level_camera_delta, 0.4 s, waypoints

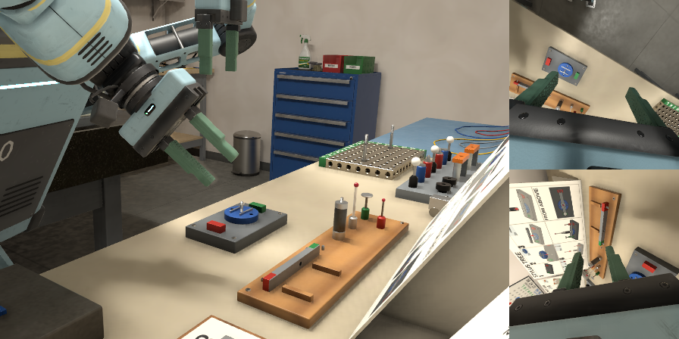R -44 158 599, 74 66 -14, -64 75 14, 37. L -62 46 868, 0 100 0, 30 0 95, 110. Camera 310, 1 26 96, 100 -4 0

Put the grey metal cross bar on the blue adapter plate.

R498494489497497494500 L500500500
